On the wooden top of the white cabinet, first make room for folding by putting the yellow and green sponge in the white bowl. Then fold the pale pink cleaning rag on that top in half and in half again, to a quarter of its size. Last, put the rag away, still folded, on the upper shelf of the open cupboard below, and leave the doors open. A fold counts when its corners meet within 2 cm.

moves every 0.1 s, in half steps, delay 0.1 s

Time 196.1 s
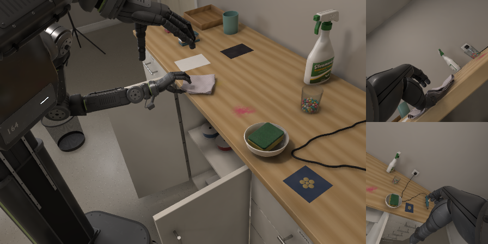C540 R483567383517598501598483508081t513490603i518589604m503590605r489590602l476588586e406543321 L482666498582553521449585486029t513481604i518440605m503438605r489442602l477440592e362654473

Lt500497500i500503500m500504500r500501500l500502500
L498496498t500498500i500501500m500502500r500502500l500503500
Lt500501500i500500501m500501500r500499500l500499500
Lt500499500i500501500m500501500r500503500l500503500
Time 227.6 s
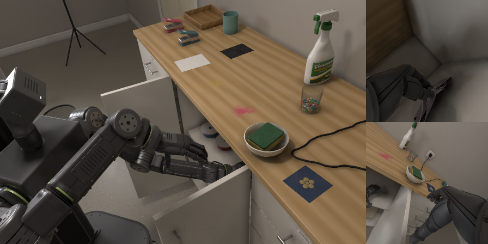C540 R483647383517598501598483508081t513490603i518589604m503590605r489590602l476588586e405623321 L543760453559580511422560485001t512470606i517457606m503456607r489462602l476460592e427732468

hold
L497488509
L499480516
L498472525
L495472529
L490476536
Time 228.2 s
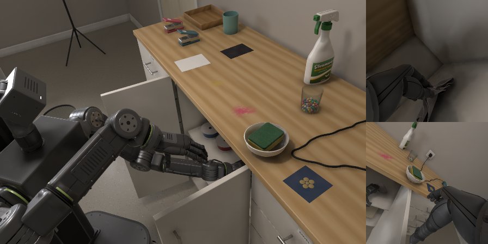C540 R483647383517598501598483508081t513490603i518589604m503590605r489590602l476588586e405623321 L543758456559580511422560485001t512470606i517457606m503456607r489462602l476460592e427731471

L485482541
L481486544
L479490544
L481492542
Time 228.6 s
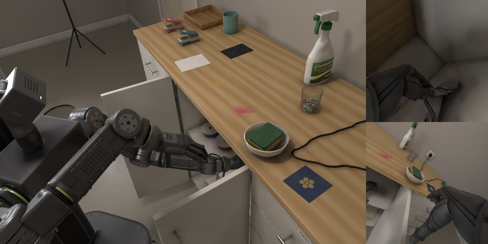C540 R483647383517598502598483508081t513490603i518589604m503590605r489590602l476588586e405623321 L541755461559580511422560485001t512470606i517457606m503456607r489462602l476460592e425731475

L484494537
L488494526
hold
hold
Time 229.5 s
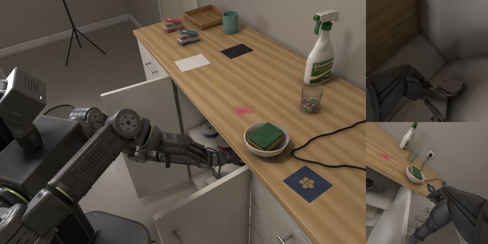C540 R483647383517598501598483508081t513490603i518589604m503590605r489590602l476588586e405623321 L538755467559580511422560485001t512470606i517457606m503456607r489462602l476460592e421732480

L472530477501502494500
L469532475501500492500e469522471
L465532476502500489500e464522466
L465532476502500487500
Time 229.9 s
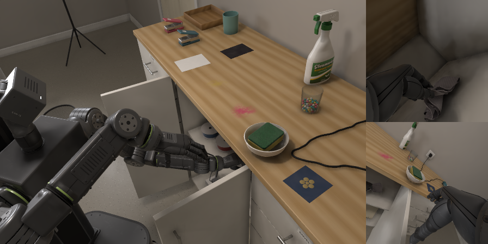C540 R483647383517598501598483508081t513490603i518589604m503590605r489590602l476588586e405623321 L534760464562578511423563486001t512470606i517457606m503456607r489462602l476460592e416735476

L465532476504500487500
L464532478504500485500
L464530478504500485500e462518458
L466526482504500485500e469514473
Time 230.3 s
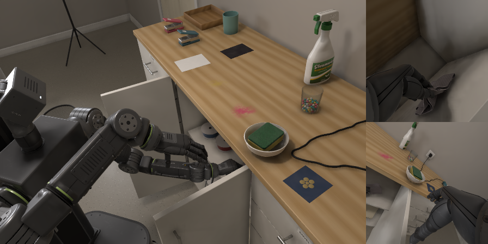C540 R483647383517598501598483508081t513490603i518589604m503590605r489590602l476588586e405623321 L530764461566574512427567487001t512470606i517457606m503456607r489462602l476460592e412737471

L471520485502500487500e476508490
L480512489
hold
hold
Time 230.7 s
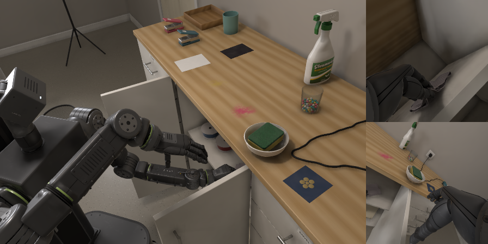C540 R483647383517598501598483508081t513490603i518589604m503590605r489590602l476588586e405623321 L526767459571569513432572487001t512470606i517457606m503456607r489462602l476460592e407739468

hold
hold
hold
L493496507500504498500
L491496516502510498500
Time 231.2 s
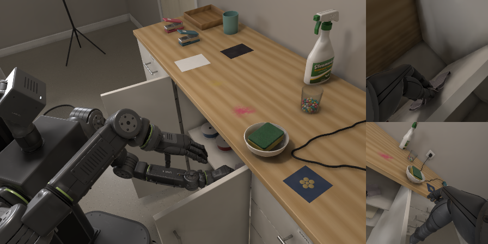C540 R483647383517598501598483508081t513490603i518589604m503590605r489590602l476588586e405623321 L525768458571569513432573487001t512470606i517457606m503456607r489462602l476460592e407739468

L484496525502514498500
L483496529500518498500
L481496532500520500500
L480496534500520500500
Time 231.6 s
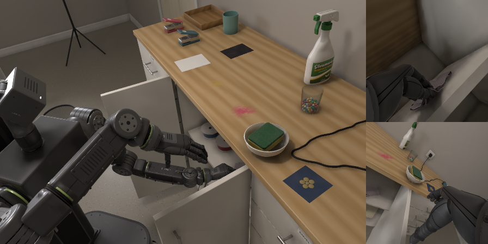C540 R483647383517598502598483508081t513490603i518589604m503590605r489590602l476588586e405623321 L524768461573568509432573492001t512470606i517457606m503456607r489462602l476460592e405739472

L481496532500518500500
L482498527500516500500
L487498519500512500500
hold
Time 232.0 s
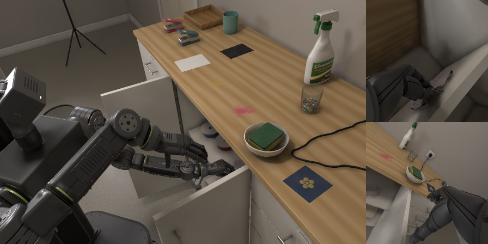C540 R483647383517598502598483508081t513490603i518589604m503590605r489590602l476588586e405623321 L521767466573568502432573498001t512470606i517457606m503456607r489462602l476460592e402737480

hold
hold
hold
hold
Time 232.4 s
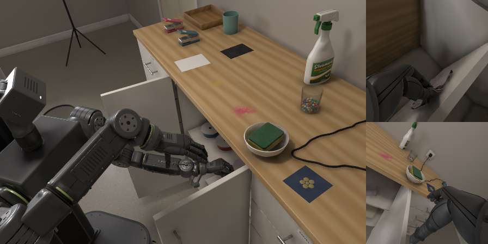C540 R483647383517598501598483508081t513490603i518589604m503590605r489590602l476588586e405623321 L520767467573568500432573500001t512470606i517457606m503456607r489462602l476460592e401737482

L498498500500498500500
L498502500500496500500
L498504498500494502500
L496508499500492502500
L496506499500492502500
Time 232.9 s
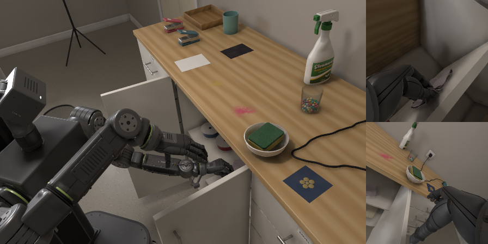C540 R483647383517598501598483508081t513490603i518589604m503590605r489590602l476588586e405623321 L520768467573569502431573499001t512470606i517457606m503456607r489462602l476460592e401737481

hold
hold
hold
hold
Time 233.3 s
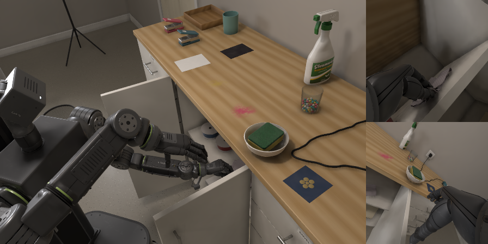C540 R483647383517598501598483508081t513490603i518589604m503590605r489590602l476588586e405623321 L520769467572569503431572497000t512469606i518456606m503456607r489462602l476460592e401738479

hold
L500498500500498500500t501485495i500507497m501505497r500498500l500499500
L500496500t501495497i500499499m500499498r500494500l500494500
L502494500t500495498i500500499m500501498l501496500
L504492499t500501498i500492500m500495499r500490500l500492500
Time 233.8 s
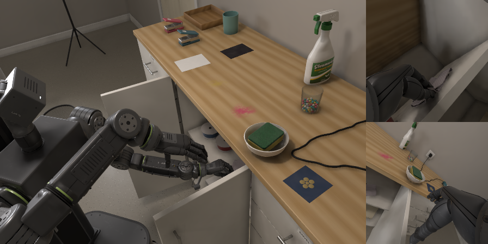C540 R483647383517598501598483508081t513490603i518589604m503590605r489590602l476588586e405623321 L520769467572569504431572497002t513470606i518457606m503455606r489459602l476457592e401738479

L504492499500500500500t500496498i500494500m500499499r500496500l500497500
L504492499t500502498i500491498m500494500r500493500l499492500
L504492499t500509499i500489498m500491500r500491500l499490500
Lt500510500i500492500l500490500
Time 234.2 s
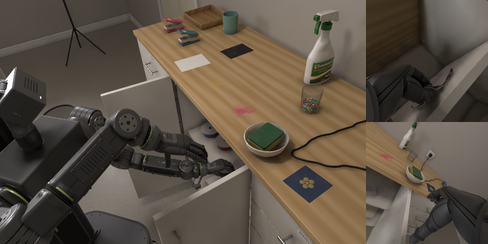C540 R483647383517598501598483508081t513490603i518589604m503590605r489590602l476588586e405623321 L521768467572569504431572496011t512471604i518447604m503449605r489449602l476448592e402738480

L502494500i500496501r500494500
L500496500t500502501r500497500
hold
hold
L492498499t500502500i500498500m500498500r500498500l500497500
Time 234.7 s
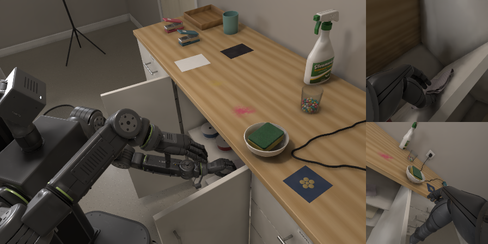C540 R483647383517598501598483508081t513490603i518589604m503590605r489590602l476588586e405623321 L521767467572569504431572496022t512478605i518443605m503443605r489443602l476442592e402737480

L485496496
L479496496
L475494494
L473496495500502500500
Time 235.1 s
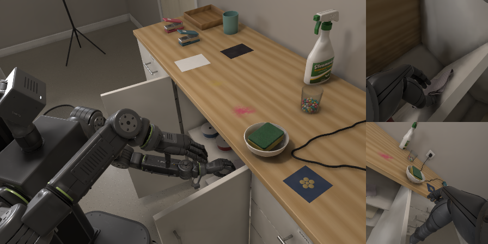C540 R483647383517598501598483508081t513490603i518589604m503590605r489590602l476588586e405623321 L519767467572569504431572496026t512480605i518441605m503441605r489441602l476439592e400737481

L470496493
L466496494499502496500
L460498493500500490500e458508481
L454500492500500486500e457506485
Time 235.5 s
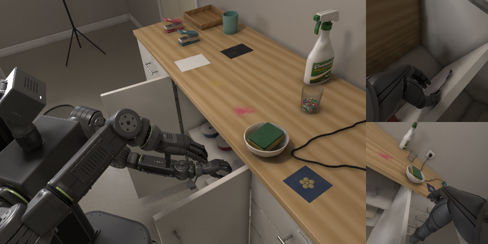C540 R483647383517598501598483508081t513490603i518589604m503590605r489590602l476588586e405623321 L515767466572569503431572497026t512480605i518441605m503441605r489441602l476439592e397738481

L452502490501500482500e460500505
L454502490501500482500e469494522
L458500489501500482500
L470498491
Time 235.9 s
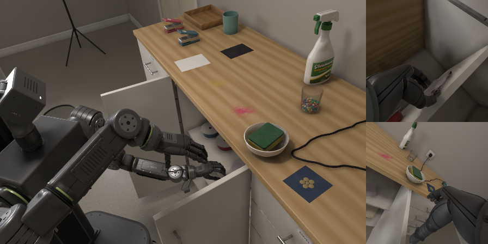C540 R483647383517598502598483508081t513490603i518589604m503590605r489590602l476588586e406623321 L507767464579562504438579497026t512480605i518441605m503441605r489441602l476439592e389738482

hold
hold
hold
hold
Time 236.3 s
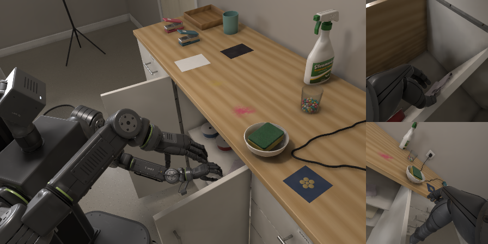C540 R483647383517598501598483508081t513490603i518589604m503590605r489590602l476588586e406623321 L505767464580559504441581497026t512480605i518441605m503441605r489441602l476439592e388737483

L496482499499496506500
L491466497498490513500e467516437
L487442498499484516500e461518428
L485430496499480520500e474506466
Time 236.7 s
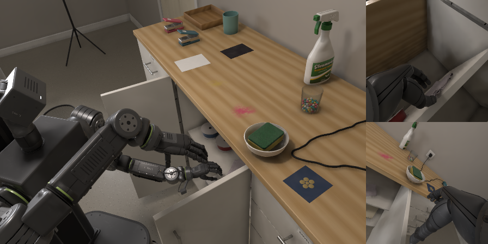C540 R483647383517598501598483508081t513490603i518589604m503590605r489590602l476588586e405623321 L505764464577563507437577494026t512480605i518441605m503441605r489441602l476439592e385739477

L485432495499482520500e492498503
L486446492499486520500e505492528
L488468492
hold
